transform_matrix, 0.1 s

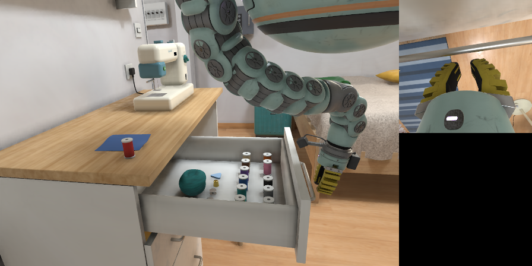R -33 -146 614, 23 1 -97, 0 -100 0, 21. Camera 129 534 1002, 24 -91 -33, -97 -23 -7
matrix: 0.974 0.004 0.227 -0.033 0.003 -1.000 0.005 -0.146 0.227 -0.004 -0.974 0.614; gripper: 0.021

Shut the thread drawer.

matrix: 0.974 0.003 0.228 -0.033 0.002 -1.000 0.006 -0.146 0.228 -0.006 -0.974 0.611; gripper: 0.020
